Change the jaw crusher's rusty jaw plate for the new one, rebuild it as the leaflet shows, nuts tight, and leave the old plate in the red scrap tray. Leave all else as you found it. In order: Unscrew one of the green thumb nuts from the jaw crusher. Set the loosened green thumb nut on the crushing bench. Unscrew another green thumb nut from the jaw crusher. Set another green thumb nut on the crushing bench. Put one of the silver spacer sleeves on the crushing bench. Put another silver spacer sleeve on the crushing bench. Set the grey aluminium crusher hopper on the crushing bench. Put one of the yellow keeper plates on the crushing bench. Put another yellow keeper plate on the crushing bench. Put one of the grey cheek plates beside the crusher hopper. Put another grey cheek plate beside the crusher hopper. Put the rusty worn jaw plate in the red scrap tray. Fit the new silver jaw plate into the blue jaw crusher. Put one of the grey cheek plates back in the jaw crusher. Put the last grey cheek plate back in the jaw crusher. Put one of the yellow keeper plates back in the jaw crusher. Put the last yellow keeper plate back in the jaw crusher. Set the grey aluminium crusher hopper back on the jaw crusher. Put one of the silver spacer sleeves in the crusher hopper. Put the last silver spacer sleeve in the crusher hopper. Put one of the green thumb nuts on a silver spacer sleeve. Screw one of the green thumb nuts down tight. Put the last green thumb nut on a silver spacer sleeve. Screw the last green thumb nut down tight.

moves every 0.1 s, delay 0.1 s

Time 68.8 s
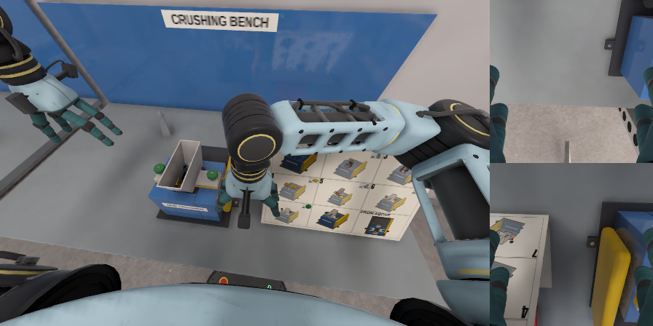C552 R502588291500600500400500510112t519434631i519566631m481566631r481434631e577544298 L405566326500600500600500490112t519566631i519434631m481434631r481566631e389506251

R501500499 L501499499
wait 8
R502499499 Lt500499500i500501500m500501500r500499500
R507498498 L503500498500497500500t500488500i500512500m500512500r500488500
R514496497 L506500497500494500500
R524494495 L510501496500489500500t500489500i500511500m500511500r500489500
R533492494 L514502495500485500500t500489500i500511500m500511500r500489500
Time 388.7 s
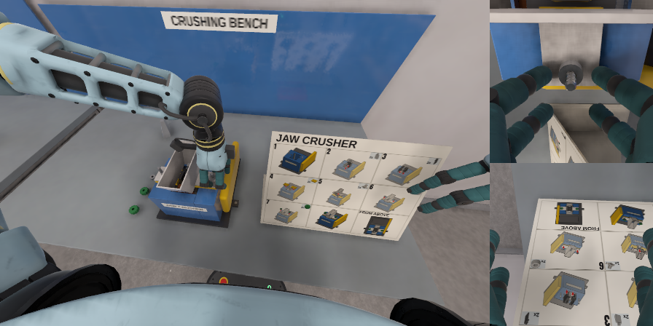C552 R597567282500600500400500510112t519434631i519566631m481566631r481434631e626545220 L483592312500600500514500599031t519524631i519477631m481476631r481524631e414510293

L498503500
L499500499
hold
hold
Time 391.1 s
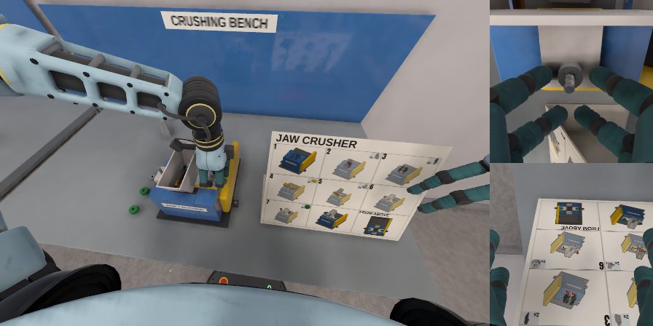C552 R597567282500600500400500510112t519434631i519566631m481566631r481434631e626545220 L482592312500600500514500599029t518522631i519477631m481489627r481510628e413510292

L500492499
L500492499
L500492499
L499492499
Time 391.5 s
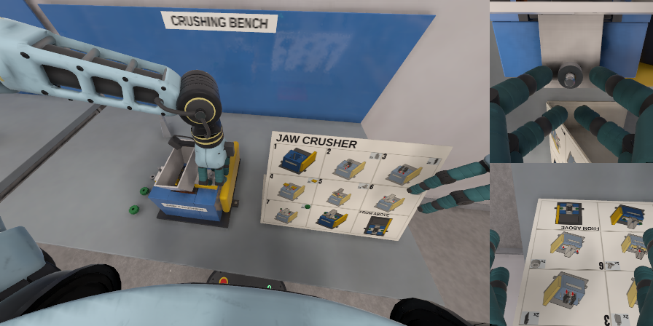C552 R597567282500600500400500510112t519434631i519566631m481566631r481434631e626545220 L483589312501600500514500599029t519522631i519477631m481489627r481510628e413509292

L499491499
L499491499
L499492499
L500493499
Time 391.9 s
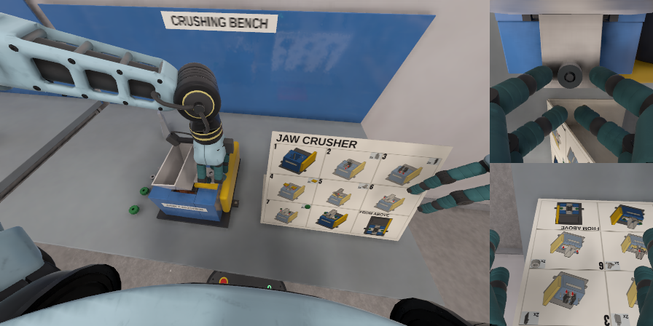C552 R597567282500600500400500510112t519434631i519566631m481566631r481434631e626545220 L483587312501600500514500599024t519520630i519480630m481489627r481510628e412509291

L500492499t500492498i500513496m500503500r500497499
L499493500t500494499i500508498m500504500r500496499e498502501
L499500499t500501502i500497504m500496504r500503504e500500500
Li500493504m500493504r500507504
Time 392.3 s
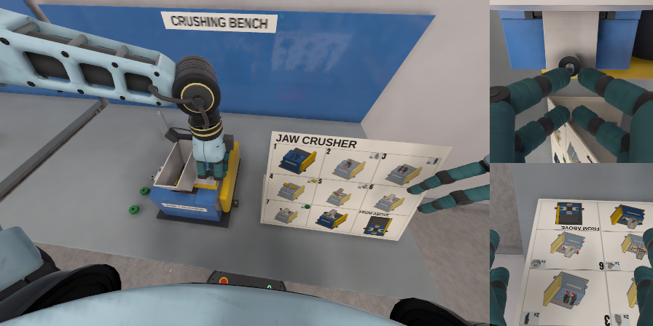C552 R597567282500600500400500510112t519434631i519566631m481566631r481434631e626545220 L483585312500600500514500599004t519512629i519492627m481491628r481508628e412509290

Lt500501501i500497502m500498502r500502502
Lt500495499i500506498m500507498r500493498
Lt500492497i500511495m500512495r500488495
Li500510496r500490496
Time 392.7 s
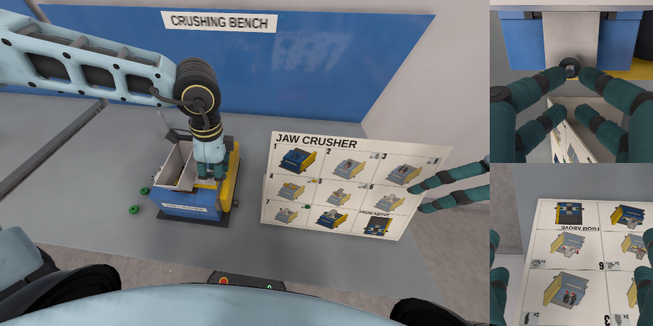C552 R597567282500600500400500510112t519434631i519566631m481566631r481434631e626545220 L483586312500600500514500599002t519510629i519492628m481493629r481507628e412508290

L499501499t500499499i500503498m500504498r500497498
L499502499t500506501i500493502m500495501r500506501e498505504
L500503499t500511503i500486504m500487503r500513503
L500503499t500511503i500485504m500486503r500514503e497509506
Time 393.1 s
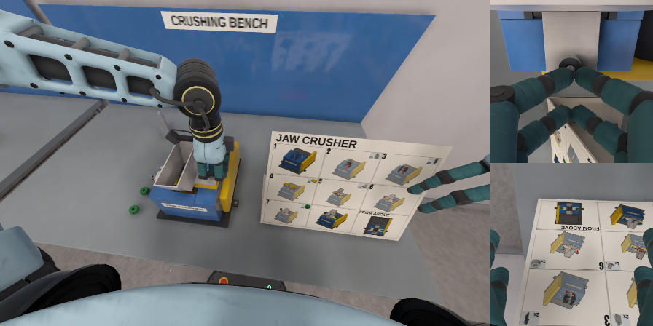C552 R597567282500600500400500510112t519434631i519566631m481566631r481434631e626545220 L483586312500600500514500599008t519514629i519490629m481490629r481511629e412509291

L499503499
L499503499
L499503499
L499503498
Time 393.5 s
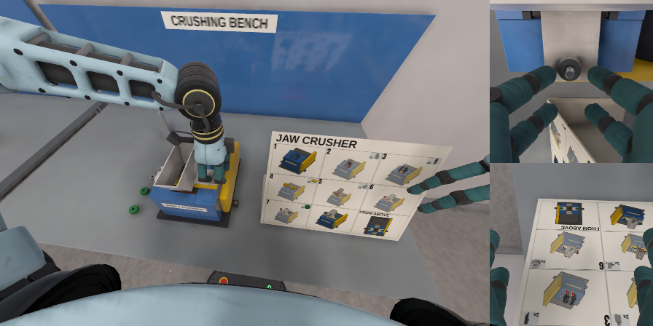C552 R597567282500600500400500510112t519434631i519566631m481566631r481434631e626545220 L483587312500600500514500599025t519521631i519480631m481479631r481521631e412511292

L499503498
L498503499
L498503499
L499503499
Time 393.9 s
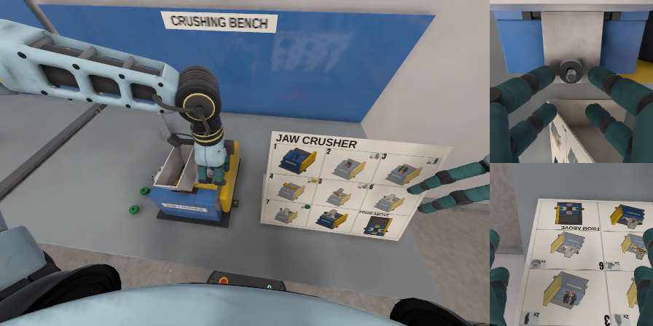C552 R597567282500600500400500510112t519434631i519566631m481566631r481434631e626545220 L483588312500600500514500599026t519521631i519479631m481479631r481521631e412511292

L499503499
L499503500
L498504500
L498504500
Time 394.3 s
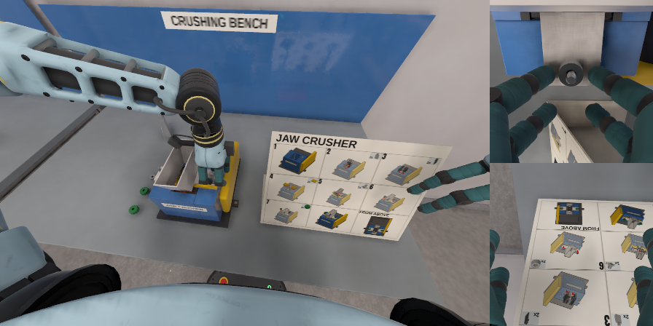C552 R597567282500600500400500510112t519434631i519566631m481566631r481434631e626545220 L483589312500600500514500599026t519521631i519479631m481479631r481521631e412511293

L498505499t500501500
L498506500
L498500500
hold
Li500499501
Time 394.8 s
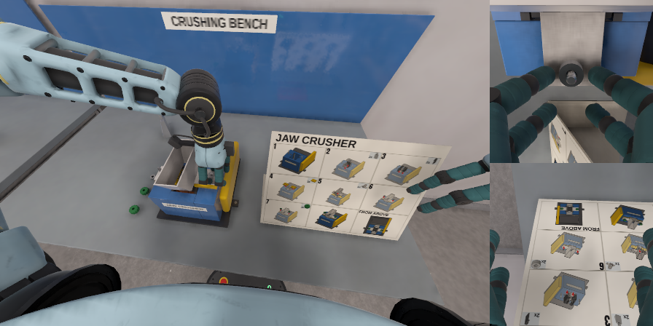C552 R597567282500600500400500510112t519434631i519566631m481566631r481434631e626545220 L483589312500600500514500599026t518521631i519479631m481479631r481521631e412511293

Lt500501500
hold
hold
L499500499501500500500t500495500i500505500m500505500r500495500
L499500498
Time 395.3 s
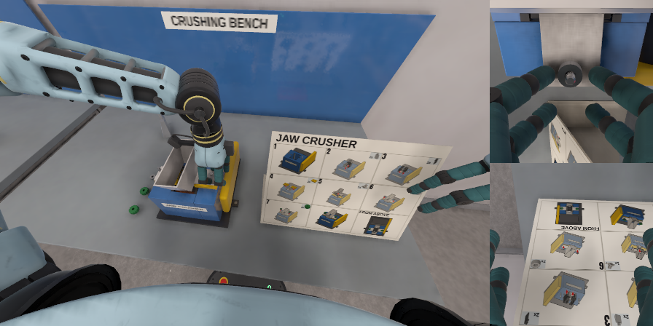C552 R597567282500600500400500510112t519434631i519566631m481566631r481434631e626545220 L482589312500600500514500599026t518521631i519479631m481479631r481521631e412511293

Li500505500r500495500
Lt500495500i500505500m500505500r500495500
Lt500497499i500505499m500504499r500496499
Lt500495498i500509497m500508497r500492497
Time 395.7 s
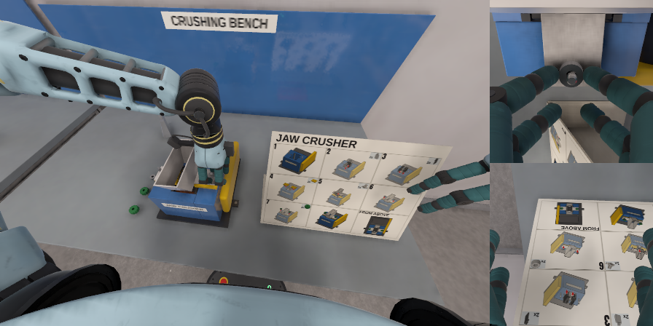C552 R597567282500600500400500510112t519434631i519566631m481566631r481434631e626545220 L482589312500600501514499599018t518516631i519483632m481485631r481515631e412511292

Lt500492496i500514494m500511495r500489495
Lm500509496r500491496
Lt500492497i500514494m500507497r500493497
Li500513496m500504499
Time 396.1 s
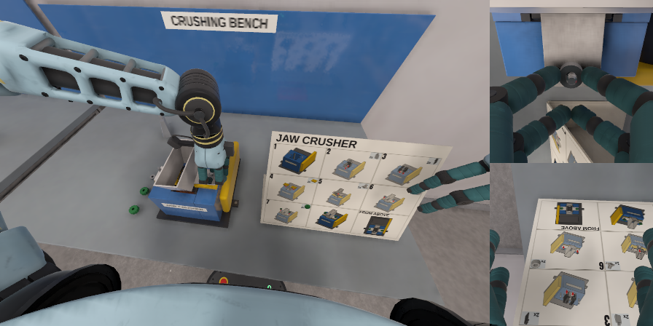C552 R597567282500600500400500510112t519434631i519566631m481566631r481434631e626545220 L482589311500600501514499599015t518515630i519484631m481493627r481507628e412511292

Lt500494498i500509497m500500501r500500501
Lt500497500i500506499m500497502r500503502
hold
Lt500496499i500506498
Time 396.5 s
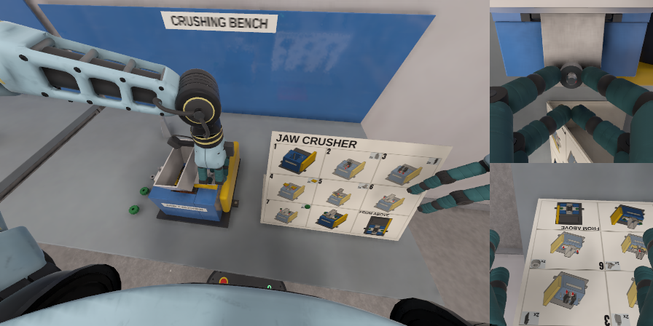C552 R597567282500600500400500510112t519434631i519566631m481566631r481434631e626545220 L482589311500600501514499599016t518516631i519484631m481492629r481508629e412511292

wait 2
L499499499
L499497499
L500495499
L500493500
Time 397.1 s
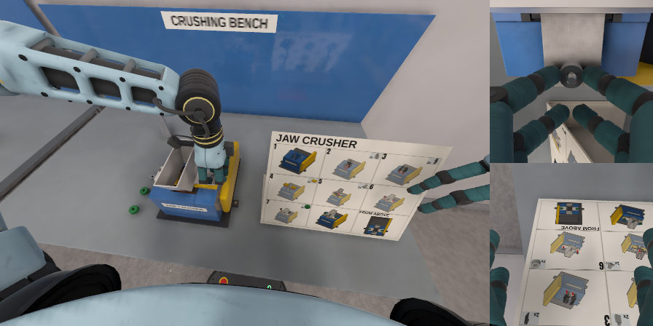C552 R597567282500600500400500510112t519434631i519566631m481566631r481434631e626545220 L483589311500600501514499599016t518516631i519484631m481491629r481509629e412511292

L500493499
L500492499
L499492498
L499492498
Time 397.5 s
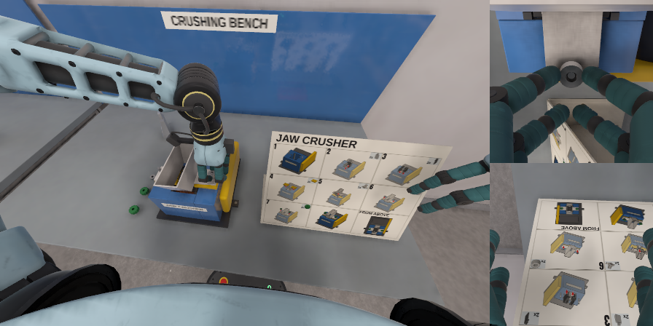C552 R597567282500600500400500510112t519434631i519566631m481566631r481434631e626545220 L483587311500600501514499599016t518516631i519484631m481491629r481509629e412510291

L499492498
L499492499
L499494499
hold
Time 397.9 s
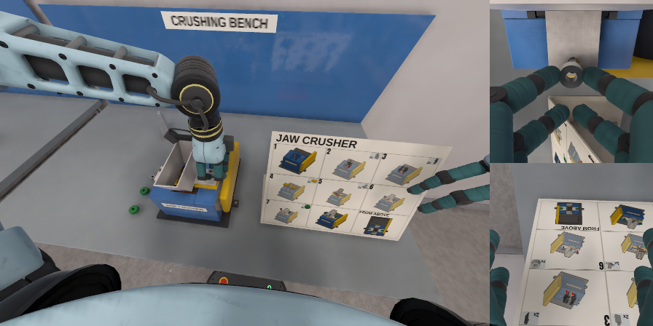C552 R597567282500600500400500510112t519434631i519566631m481566631r481434631e626545220 L483584311500600501514499599016t518516631i519484631m481491629r481509629e411509291

hold
hold
L498492500
L498484501
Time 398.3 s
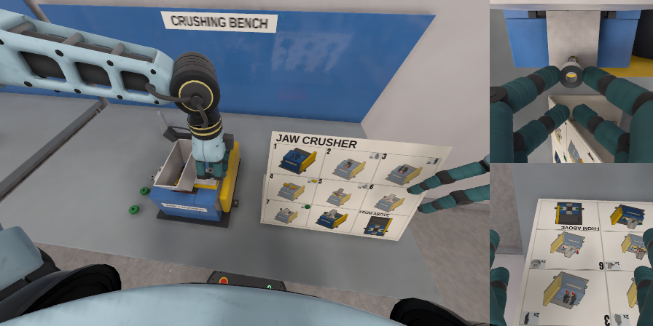C552 R597567282500600500400500510112t519434631i519566631m481566631r481434631e626545220 L483583311500600501514499599016t518516631i519484631m481491629r481509629e411509290

L498470501
L495461502e494494491
L482463507i500507498
L467472513t500495498i500508497m500502499r500498499
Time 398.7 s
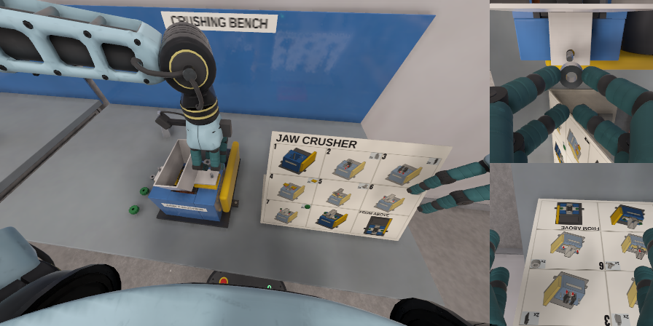C552 R597567282500600500400500510112t519434631i519566631m481566631r481434631e626545220 L481572313500600501514499599016t518516631i519484631m481491629r481509629e409507287

L455484519t500494498i500510497m500503499r500497499
L449493522t500493498i500511496m500504498r500496498e468518486
L445498523t500492498i500513496m500504498r500496498
L444500522t500492497i500514495m500505497r500495497
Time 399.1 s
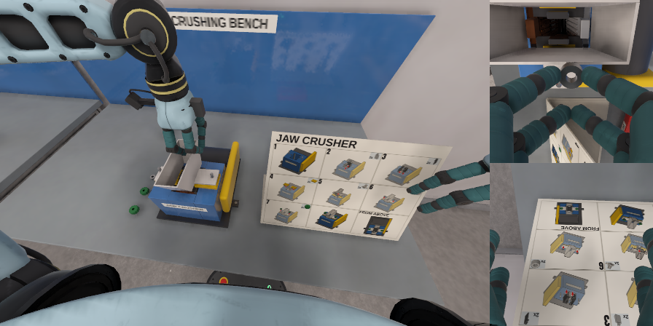C552 R597567282500600500400500510112t519434631i519566631m481566631r481434631e626545220 L466568320501600501514499599015t518515631i519484631m481493628r481507628e398512282

L444501522t500492497m500504498r500496498
L446501522e477521487
L447501523
L447501524
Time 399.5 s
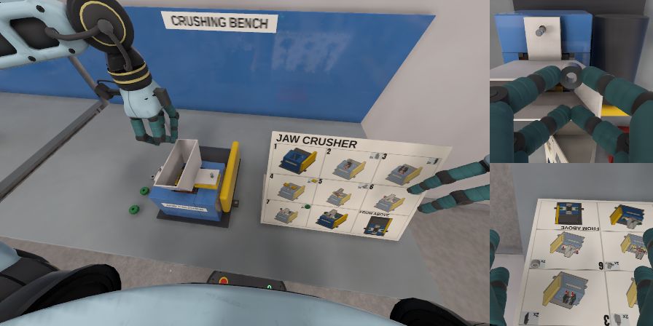C552 R597567282500600500400500510112t519434631i519566631m481566631r481434631e626545220 L448568328501600501514499599015t518515631i519484631m481494628r481506628e390519277

L446502523
L447503522
L448510521
L452518522
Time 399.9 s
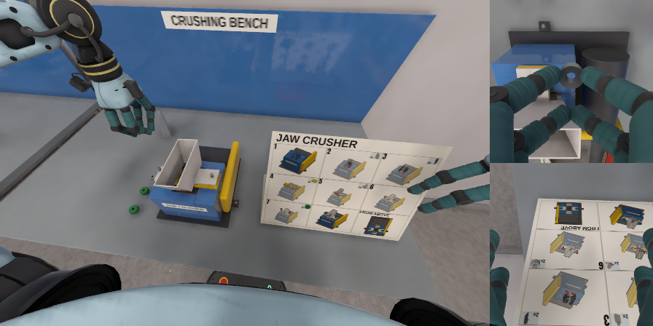C552 R597567282500600500400500510112t519434631i519566631m481566631r481434631e627545220 L431569336501600501514499599015t518515631i519484631m481494628r481506628e385524274

L461531522e494516502
L470542522
L480551519
L487555517
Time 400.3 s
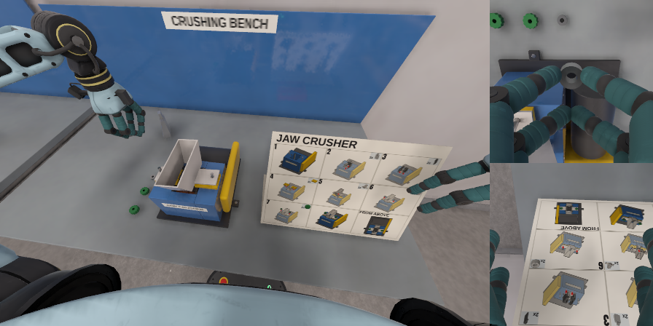C552 R597567282500600500400500510112t519434631i519566631m481566631r481434631e627545220 L420582343501600500514500599014t518515631i519484631m481494628r481506628e384529275

L492557514
L494557513e508502514
L495557511e511499515
L495555511e513496518
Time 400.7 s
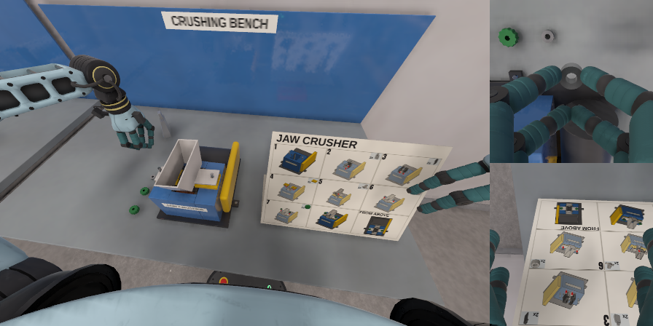C552 R597567282500600500400500510112t519434631i519566631m481566631r481434631e627545220 L418600348501600500514500599014t518515631i519485631m481494628r481506628e387530280

L496555509e515497520
L497554507e516499521
L499552503e517501521
L501545501
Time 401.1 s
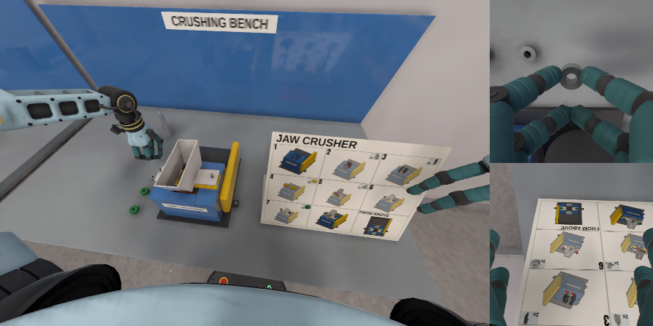C552 R597567281500600500400500510112t519434631i519566631m481566631r481434631e627545219 L417619351501600500514500599014t518515631i519485631m481494628r481506628e392530287

L501535500
L500525499
hold
L499506499t500504502i500493503m500493503r500507503
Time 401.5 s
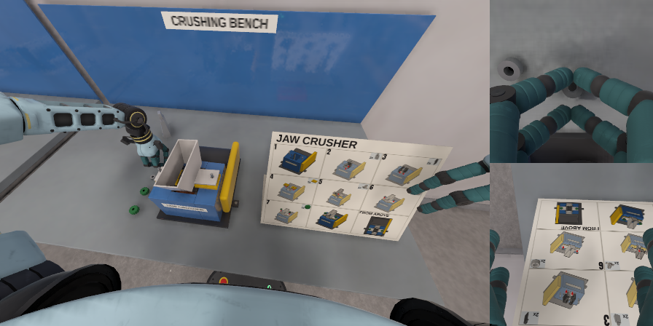C552 R597567281500600500400500510112t519434631i519566631m481566631r481434631e626545219 L417628351500600500514500599000t518509628i519495627m481494628r481506628e394532290

L500499499500500500500t500505503
hold
hold
hold
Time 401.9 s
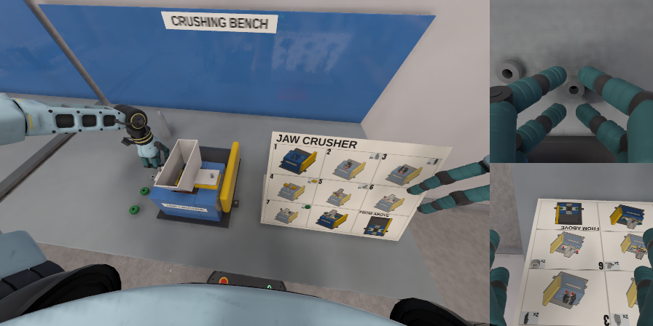C552 R597567281500600500400500510112t519434631i519566631m481566631r481434631e626545219 L417628351500600500514500599010t518513631i519487631m481487631r481513631e394532290

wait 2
L500500499
L500502499
L499503499e505497504
L499503499
L499502499
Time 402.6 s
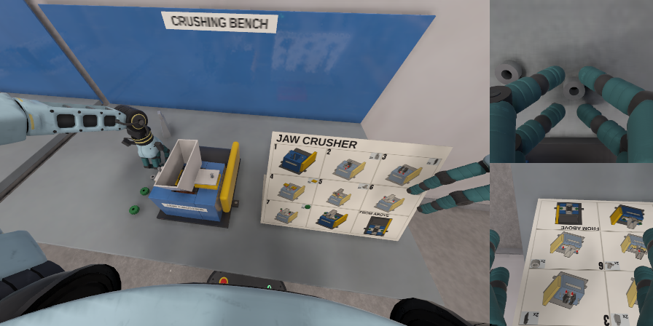C552 R597567282500600500400500510112t519434631i519566631m481566631r481434631e627545219 L417629351500600500514500599010t518513631i519487631m481487631r481513631e395532291

L499502499
L499502499
L500503500
L500503500
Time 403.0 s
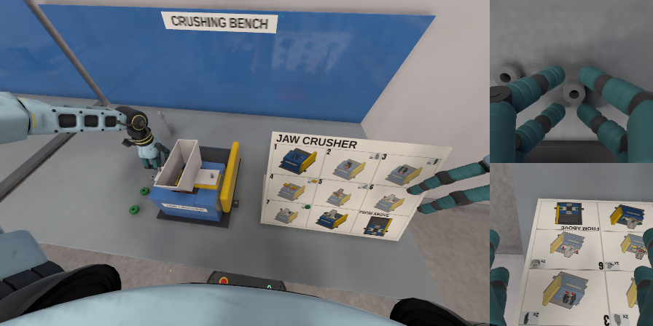C552 R597567281500600500400500510112t519434631i519566631m481566631r481434631e626545219 L417630351500600500514500599010t518513631i519487631m481487631r481513631e396532291

L500504499
L499504499
L499504499
L500499499
